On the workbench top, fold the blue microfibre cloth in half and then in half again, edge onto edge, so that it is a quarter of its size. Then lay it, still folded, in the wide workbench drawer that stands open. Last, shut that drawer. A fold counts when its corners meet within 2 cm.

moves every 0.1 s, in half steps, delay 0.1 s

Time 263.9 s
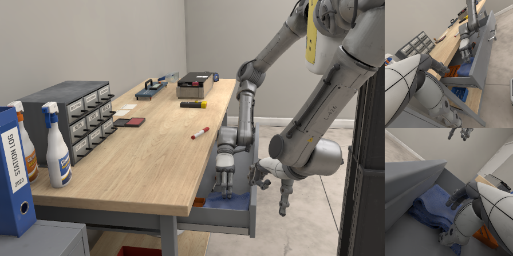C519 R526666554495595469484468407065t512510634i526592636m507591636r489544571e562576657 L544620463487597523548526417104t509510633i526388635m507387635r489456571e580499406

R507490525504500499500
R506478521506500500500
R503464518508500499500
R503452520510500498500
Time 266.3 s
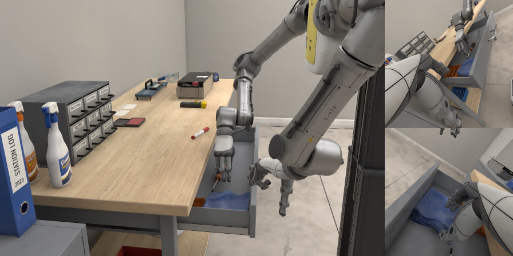C519 R527654557505598482471484406054t513516634i525586636m507585636r489544571e559570663 L544620463487597523549526417104t509510633i526388635m507387635r489456571e580499406

R501558487
R503554490496500501500
R502542493
R501528497
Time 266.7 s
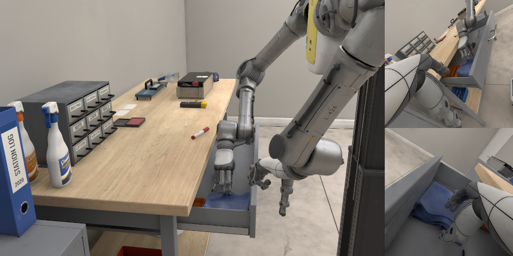C519 R527666554505598479471481406054t513516634i525586636m507585636r489544571e561576657 L544620463487597523549526417104t509510633i526388635m507387635r489456571e580499406

R500520500503502501500
R502512499
R503504501
hold
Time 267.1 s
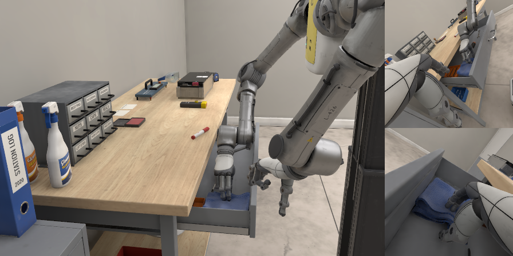C519 R527669554505598480470482406053t513516634i525585636m507585635r489544571e562578655 L544620463487597523548526417104t509510633i526388635m507387635r489456571e580499406

hold
Rm499501500
R502500499500496500500t500503500i500497500m500497500
R499502498498490501500t501507500i500493500m500493500
R497502497496490501500t502510500i500490500m500490500
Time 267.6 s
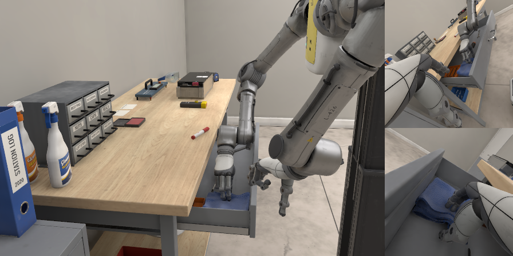C519 R527669554505598480472482406051t513517634i525584636m507584635r489544571e559576654 L544620463487597523548526417104t509510633i526388635m507387635r489456571e581499406

R497500497496494501500t502511500i500489500m500489500
R499500498496498501500t502510500i500488500m500488500
R501500497496500501500t501509500i500488499m500488500
R503500497496500500500t501509500i500493499m500489499
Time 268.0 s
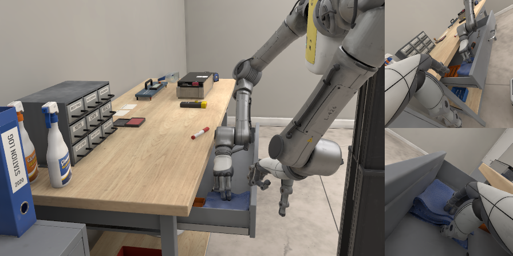C519 R526669553504597477476479405026t515529634i526572636m507572636r489544571e557574653 L544620463487597523548526417104t509510633i526388635m507387635r489456571e580499406

R502500495496500500500t501509500i500493499m500494499
R500502496494500502500t500503500i500495500m500495500
R501502497493500503500t501503500
R501502497493500503500t500506498i499498499m499497499
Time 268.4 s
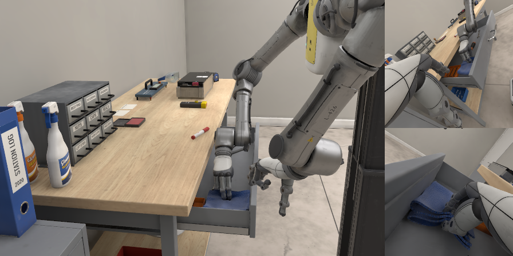C519 R525669551504596473476475406012t516535634i526564635m507564635r489544571e557575652 L544620463487597523548526417104t509510633i526388635m507387635r489456571e580499406

R501502497491502503500t501515496i499495498m499494498r500500497
R500500496490502502500t502521493i498491497m499491496
R500500496490500502500t502519493r500500497
R500500496493500503500t502518493r500500497
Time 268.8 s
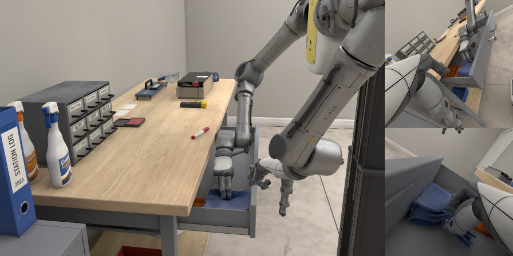C519 R525669550502594466476467408006t517540634i525562635m507562635r489544568e558576652 L544620463487597523548526417104t509510633i526388635m507387635r489456571e580499406

R500498496494500502500t501516494i499492497r500500497
R501498497496500501500t501514495i499493497m500493497r500500497
Rt501513496i499493498r500501497
R504498499t501512496i499494498m500494497r500501497
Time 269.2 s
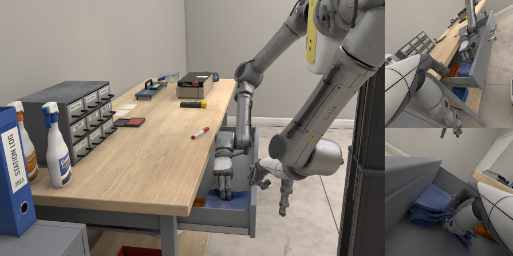C519 R525668549501593463477465409006t517540633i525563635m507562635r489544565e559576652 L544620463487597523548526417104t509510633i526388635m507387635r489456571e580499406

Rt501511497m499494498r500501497
R503498501t501510497r500501497
Rt501510497i499495498m499495498
Rt501509497r500501499
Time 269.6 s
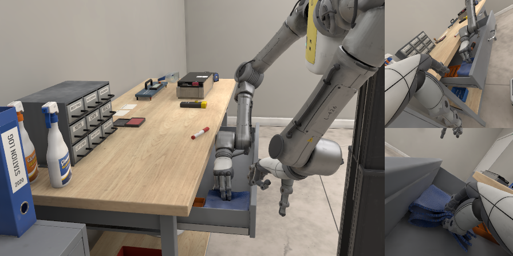C519 R525668549501593463477465409006t517539634i526562635m507562635r489545561e559576652 L544620463487597523548526417104t509510633i526388635m507387635r489456571e580499406

Rt501508498i499496499m500496498
Rt500507498
R502494499t500507498
R500484496504500499500t500507498m500496499
R500472489512500498500t500506499i500497499r500500501
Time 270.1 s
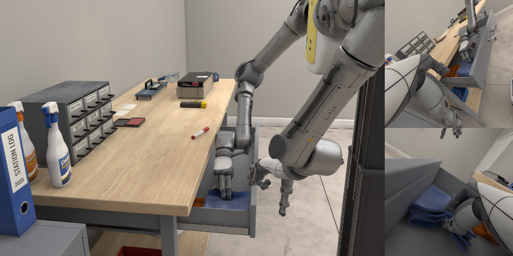C519 R525666549501594465476467409007t517539634i525563635m507562635r489546561e559576652 L544620463487597523548526417104t509510633i526388635m507387635r489456571e580499406

R501458485518500497500t500505499m500497499
R499446481524500495500r500499502
R498436477530500495500t500504499r500499502
R498430473537498495500m500498499r500499503
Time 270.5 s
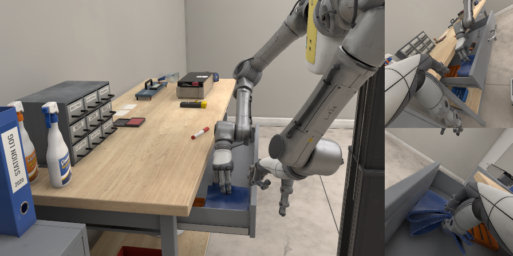C519 R524655545504599484476486404007t516538635i526562635m507561635r489545563e555573652 L544620463487597523548526417104t509510633i526388635m507387635r489456571e581499406

R499434475538496494500t500503499i500498500r500499504
R500440477538496494500i500499500r500499504
R500442477539494496500t500503499r500499503e419430436
R501438478539494496500m500499500r500500502e418420428
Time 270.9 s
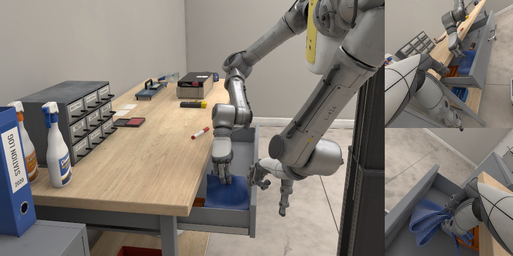C519 R524644541507599509478510403008t516537635i526562636m507561635r489544567e541562643 L544620463487597523548526417104t509510633i526388635m507387635r489456571e580499406

R499430481537492497500r500500502
R501422485533488496500
R501412491525484499500
R502408495517482500500t500502500r500500501
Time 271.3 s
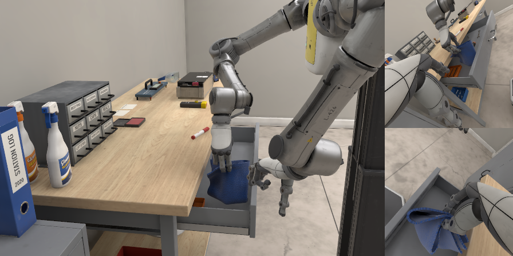C519 R523628539507595531486532406008t516537635i526562636m507562636r489544569e528545631 L544620463487597523549526417104t509510633i526388635m507387635r489456571e580499406

R502410499513480500500
R502410499511480500500
R502410499511480500500t500503499
R502414499511482500500
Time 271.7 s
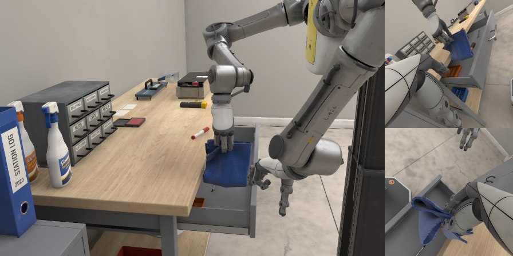C519 R523610539500592540498540408008t516537635i526562636m507562636r489544569e522529627 L544620463487597523549526417104t509510633i526388635m507387635r489456571e581499406

R502424499508484499500
R502438499508488499500
R501452502506490500500
R501466502
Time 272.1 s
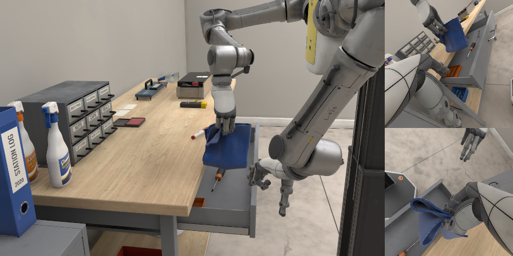C519 R523596539496589544507545411008t516537635i526562636m507562636r489544569e519517624 L544620463487597523548526417104t509510633i526388635m507387635r489456571e581499406

R501482502502498499500r500500501
R503494501
hold
hold
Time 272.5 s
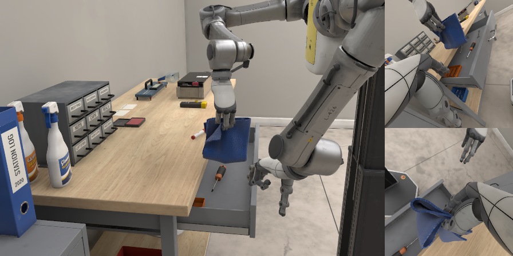C519 R523594539496589545508545411008t516538635i526562636m507562636r489544570e519516624 L544620463487597523548526417104t509510633i526388635m507387635r489456571e581499406

hold
hold
hold
hold
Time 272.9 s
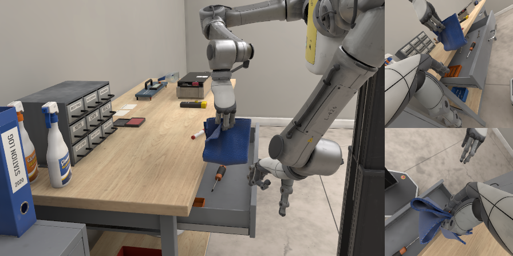C519 R523594539496589545508545411008t516538635i526562636m507562636r489544570e519516624 L544620463487597523548526417104t509510633i526388635m507387635r489456571e581499406

hold
hold
hold
hold
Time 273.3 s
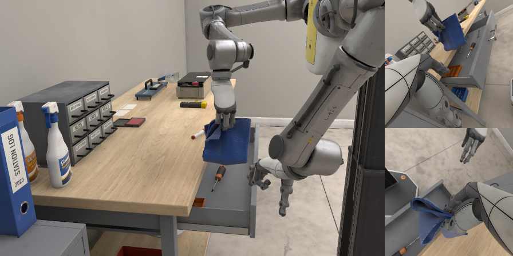C519 R523594539496589545508545411008t516538635i526562636m507562636r489544570e519516624 L544620463487597523548526417104t509510633i526388635m507387635r489456571e581499406

hold
hold
hold
hold
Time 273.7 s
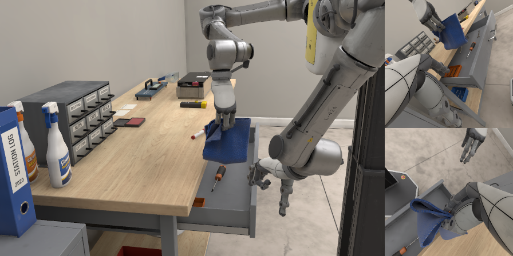C519 R523594539496589545508545411008t516538635i526562636m507562636r489544570e519516624 L544620463487597523548526417104t509510633i526388635m507387635r489456571e581499406

hold
hold
hold
hold
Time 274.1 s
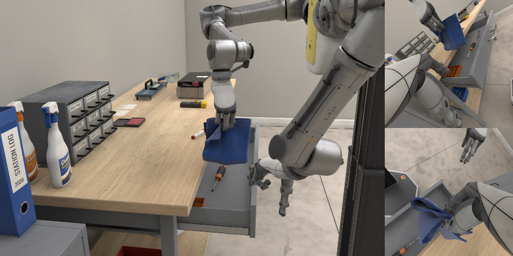C519 R523594539496589545508545411008t516538635i526562636m507562636r489544570e519516624 L544620463487597523548526417104t509510633i526388635m507387635r489456571e581499406

hold
hold
hold
hold
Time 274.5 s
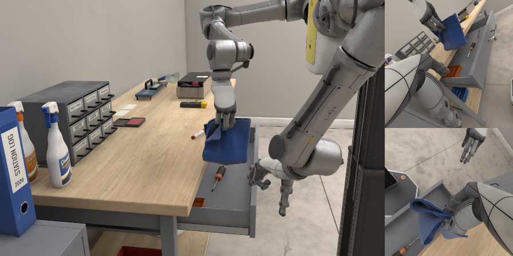C519 R523594539496589545508545411008t516538635i526562636m507562636r489544570e519516624 L544620463487597523548526417104t509510633i526388635m507387635r489456571e581499406

hold
hold
hold
hold
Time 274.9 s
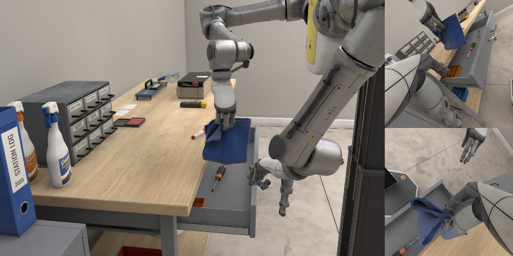C519 R523594539496589545508545411008t516538635i526562636m507562636r489544570e519516624 L544620463487597523548526417104t509510633i526388635m507387635r489456571e581499406

hold
hold
hold
hold
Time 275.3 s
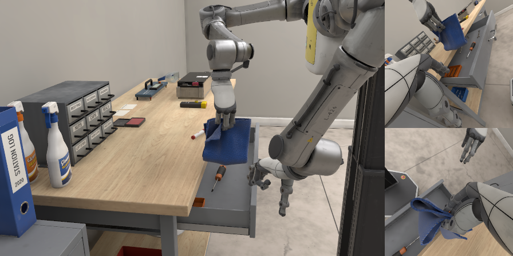C519 R523594539496589545508545411008t516538635i526562636m507562636r489544570e519516624 L544620463487597523548526417104t509510633i526388635m507387635r489456571e581499406

hold
hold
hold
hold
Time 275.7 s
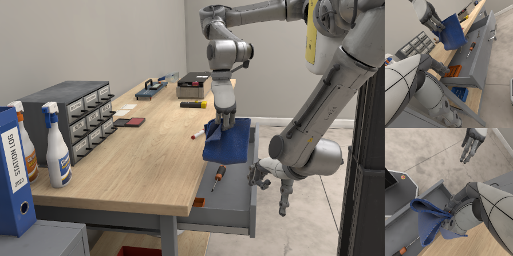C519 R523594539496589545508545411008t516538635i526562636m507562636r489544570e519516624 L544620463487597523548526417104t509510633i526388635m507387635r489456571e581499406

hold
hold
hold
hold
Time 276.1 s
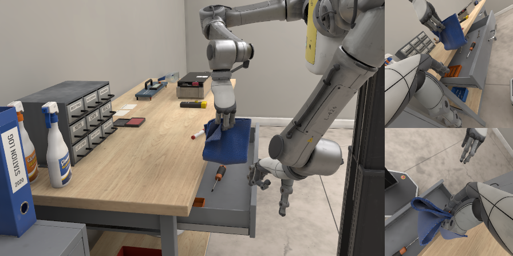C519 R523594539496589545508545411008t516538635i526562636m507562636r489544570e519516624 L544620463487597523548526417104t509510633i526388635m507387635r489456571e581499406

hold
hold
hold
hold
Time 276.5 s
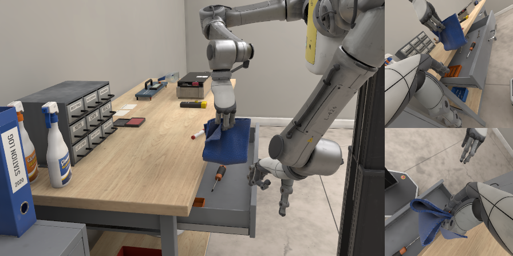C519 R523594539496589545508545411008t516538635i526562636m507562636r489544570e519516624 L544620463487597523548526417104t509510633i526388635m507387635r489456571e581499406

hold
hold
hold
hold
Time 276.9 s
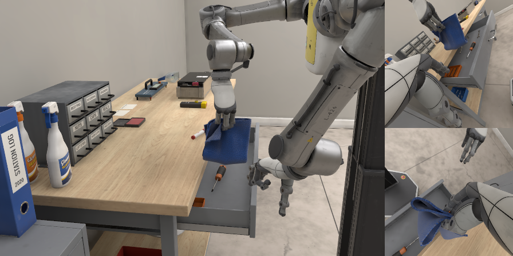C519 R523594539496589545508545411008t516538635i526562636m507562636r489544570e519516624 L544620463487597523548526417104t509510633i526388635m507387635r489456571e581499406

hold
hold
hold
hold
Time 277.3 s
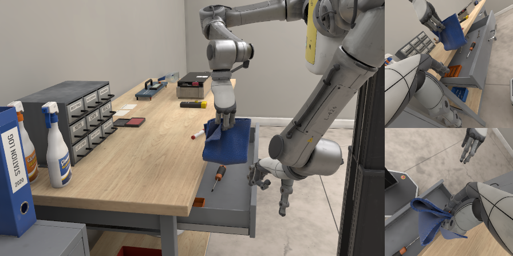C519 R523594539496589545508545411008t516538635i526562636m507562636r489544570e519516624 L544620463487597523548526417104t509510633i526388635m507387635r489456571e581499406

hold
R493496505500490500500
R485496510500480500500e498486494
R475494514500470500500
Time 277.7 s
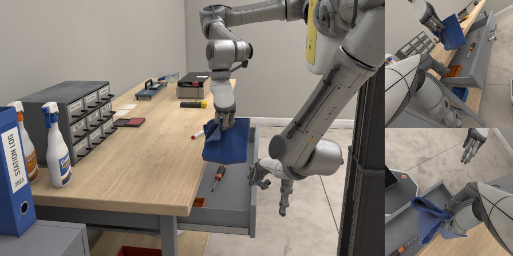C519 R521594540493589545514545412008t516538635i526562636m507562636r489544570e519514624 L544620463487597523548526417104t509510633i526388635m507387635r489456571e581499406

R470492516500464500500
R468492516500464500500
R468492516500464500500
R468492516500462500500
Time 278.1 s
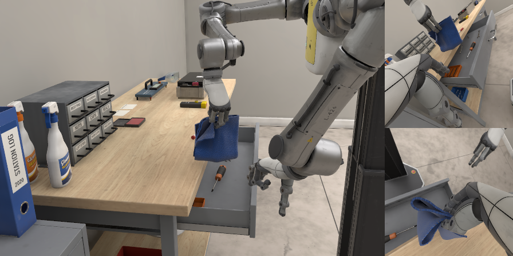C519 R513593543482589541537545419008t516538635i526562636m507562636r489544570e518511625 L544620463487597523548526417104t509510633i526388635m507387635r489456571e581499406

R468494516500462500500
R466494517501462502500
R466494519501462502500
R466496519501462502500
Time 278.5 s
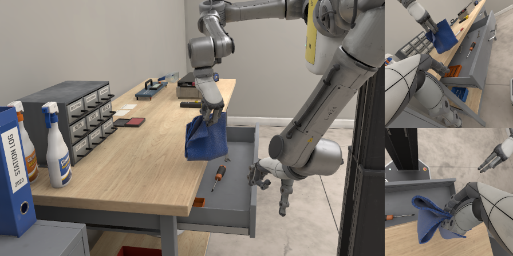C519 R505592545470589535558546432008t516538635i526562636m507562636r489544570e518510625 L544620463487597523548526417104t509510633i526388635m507387635r489456571e581499406

R465500520500462500500
R465502521500462500500
R463504522501462502500
R463506522501462502500e499500492
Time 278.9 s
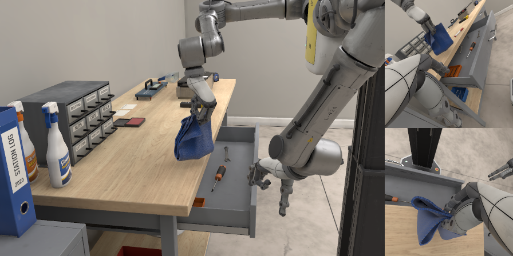C519 R496593549462589525574546451008t516538635i526562636m507562636r489544570e518510626 L544620463487597523548526417104t509510633i526388635m507387635r489456571e581499406

R465506521503462501500e500498494
R463508522501462502500e500504494
R463512522501464504500e500508496
R465524521503466507500
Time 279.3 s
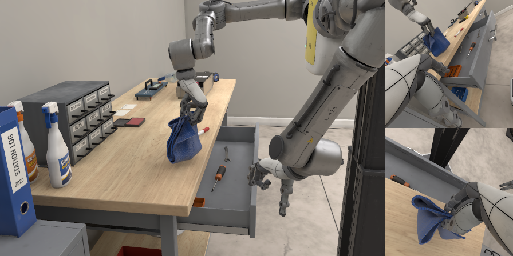C519 R488595553455588514584547473008t516538635i526562636m507562636r489544570e518511626 L544620463487597523548526417104t509510633i526388635m507387635r489456571e580498406

R473540519505472513500
R493552509507484525500
R517560500506494534500
R537556495506498538500
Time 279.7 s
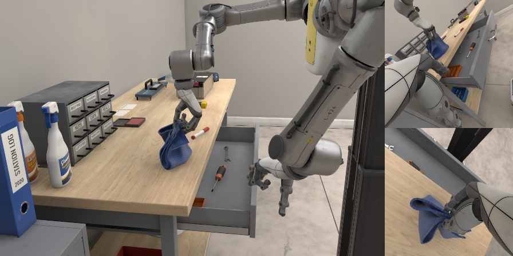C519 R484606555441580511579560487008t516538635i526562636m507562636r489544570e519516625 L544620463487597523548526417104t509510633i526388635m507387635r489456571e580499406

R545550494506500540500
R548550493506500538500
R552550491506500538500
R548546493504500535500
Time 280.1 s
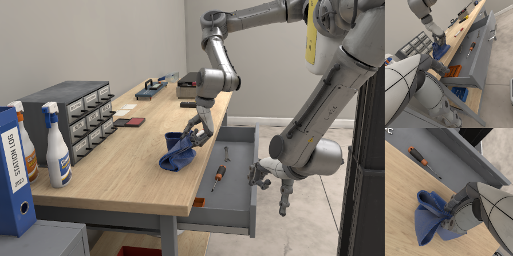C519 R492616553421560514559580491008t516538635i526562636m507561636r489544570e520524621 L544620463487597523548526417104t509510633i526388635m507387635r489456571e580499406

R547540493502500529500
R537532495502500523500
R528522496503500518500
R518512497
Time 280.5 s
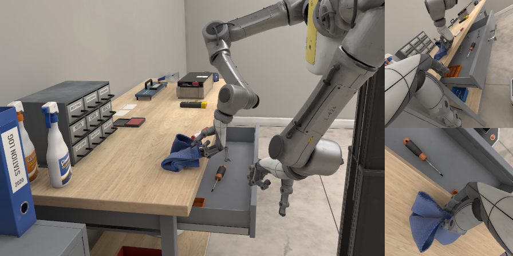C519 R499622552412545515544589493008t516538635i526562636m507561636r489544570e522533616 L544620463487597523548526417104t509510633i526388635m507387635r489456571e580499406

hold
R503500503498500501500
hold
hold
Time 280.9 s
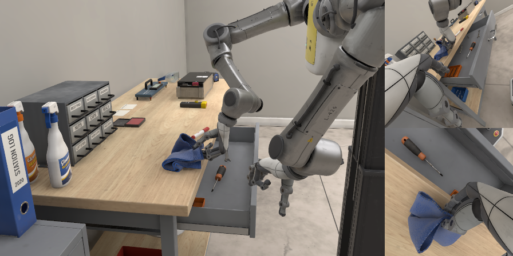C519 R499623552411544515543590493008t516538635i526562636m507561636r489544570e523534616 L544620463487597523548526417104t509510633i526388635m507387635r489456571e580499406

hold
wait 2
R493480503497498493500
R481460505496496482500
R469442509493496475500
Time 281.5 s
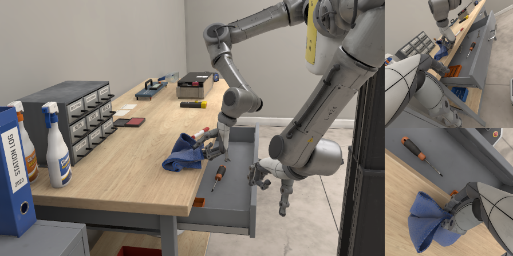C519 R498620552414549513548587492008t516538635i526562636m507561636r489544570e521530619 L544620463487597523548526417104t509510633i526388635m507387635r489456571e580499406

R464434511491494469500
R457430512490494467500
R450432510490494467500
R442442511489496470500
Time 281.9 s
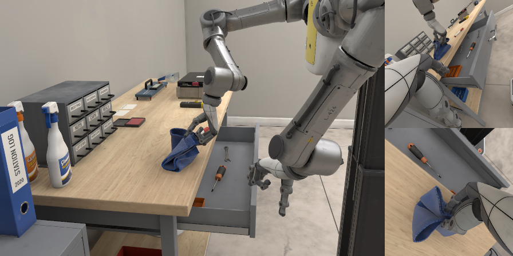C519 R490609554425565507565576489008t516538635i526562636m507562636r489544570e519515627 L544620463487597523548526417104t509510633i526388635m507387635r489456571e580499406

R437452513490496474500
R431460515492498478500
R427464516492498479500
R429468516492498479500
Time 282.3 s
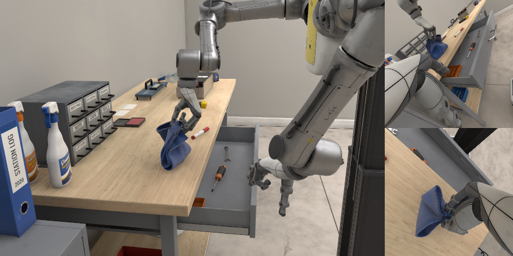C519 R477600556438579500578561487008t516538635i526562636m507562636r489544570e519509629 L544620463487597523549526417104t509510633i526388635m507387635r489456571e581499406

R431472515492498479500
R439482514494498483500
R449496513496498489500
R461512510498498494500
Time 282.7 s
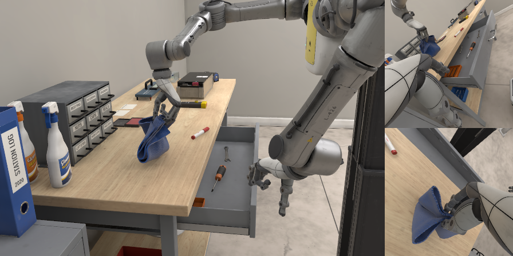C519 R463596558450587495586549485008t516538634i526562636m507562636r489544570e518512624 L544620463487597523549526417104t509510633i526388635m507387635r489456571e581499406

R477522507
R501520502e499514481
R521512499e499502498
R537510497e500502511
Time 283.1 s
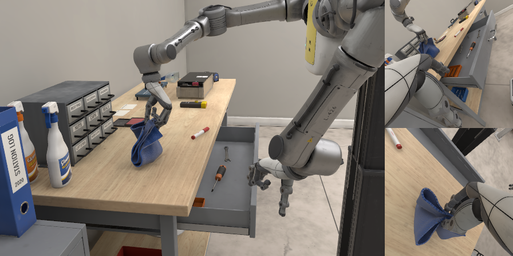C519 R459600559452588494587547486008t516538634i526562636m507562636r489544570e519515621 L544620463487597523549526417104t509510633i526388635m507387635r489456571e581498406

R545514496e502504516
R549518494e500508513
R547518493e502506510
R547520493e505508513
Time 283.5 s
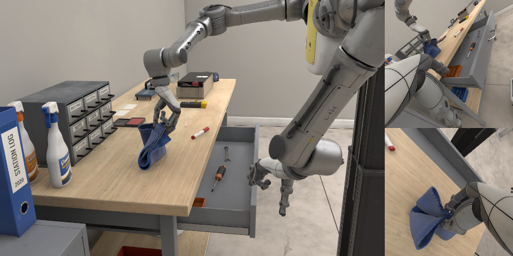C519 R468604557451587495587548486008t516538634i526562636m507562636r489544570e519515625 L544620463487597523549526417104t509510633i526388635m507387635r489456571e581499406

R547520493498500501500e501508508
R549522494
R547520495501500502500
R547520495501500502500
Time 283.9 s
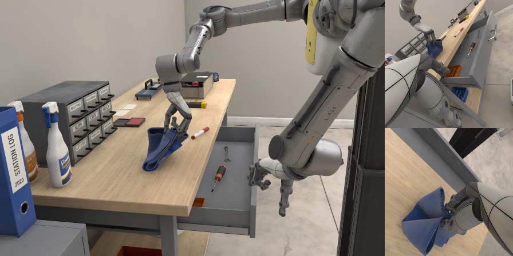C519 R477608556451587494586548485008t516538634i526562636m507562636r489544570e519517628 L544620463487597523549526417104t509510633i526388635m507387635r489456571e580499406

R547520493501500502500
R545522494501500502500
R545524494501500504500
R545526494501500504500
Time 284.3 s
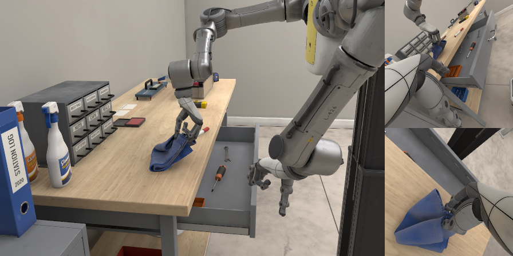C519 R486613554449586495585550486008t516538634i526562636m507562636r489544570e520519629 L544620463487597523548526417104t509510633i526388635m507387635r489456571e580499406

R543528495501502504500
R537524495
R531520497503502501500e500506487
R526516497503500501500e500504487
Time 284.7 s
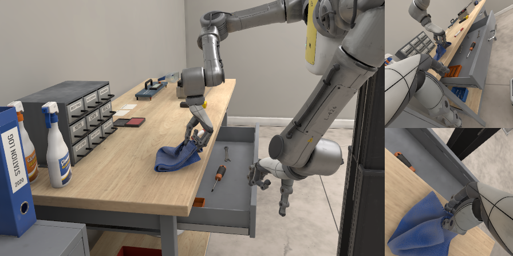C519 R494619553447585497584552485008t516538634i526562636m507562636r489544570e520522628 L544620463487597523548526417104t509510633i526388635m507387635r489456571e580499406

R520510497
R513504500
hold
hold
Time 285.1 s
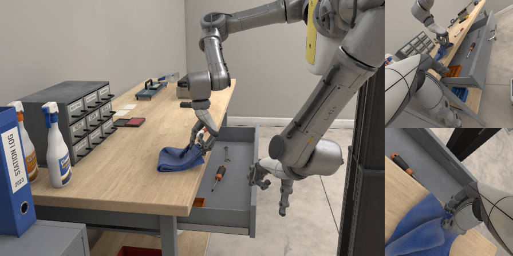C519 R497621552447584498584553486008t516538634i526562636m507562636r489544570e520523628 L544620463487597523548526417104t509510633i526388635m507387635r489456571e580499406

hold
hold
hold
R503498501501502502500 L487494511501502502500t501495501i500502500m500502500
L472488523503506501500t501492501i500505501m500505500
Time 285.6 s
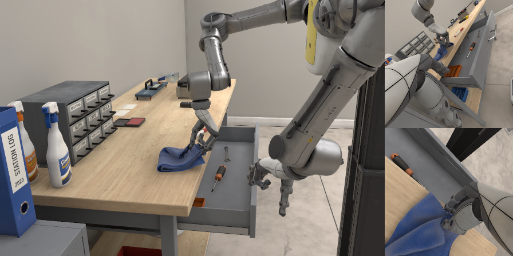C519 R497621552446584498584553486008t516538634i526562636m507562636r489544570e520523628 L543620464487596523548527416104t509509633i526388635m507388635r489456571e580499407

R503498501500500500500 L458482535505512502500t502489501i500508500m500508500
L449480540508514504500t502489500i500509500m500510500
L445480542508514504500t502489500i500510500m500511500
L449480540507514502500t502489500i500510500m500511500
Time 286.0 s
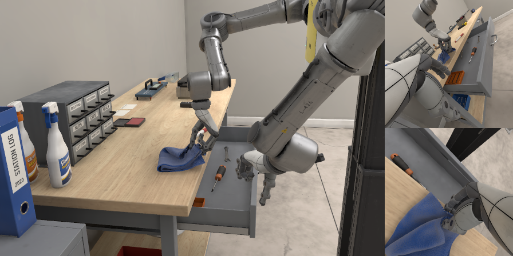C519 R497621552446584498584553486008t516538634i526562636m507562636r489544570e520523628 L532616472488595529539532414080t511495634i526399635m507399635r489456571e575501407

L447478541506514504500t502489500i500511500m500511500
L443478542508514504500t502489500i500511500m500511500
R503498503 L443478542508514504500t502489500i500511500m500511500
L444478544508514504500t501491500i500511500m500511500
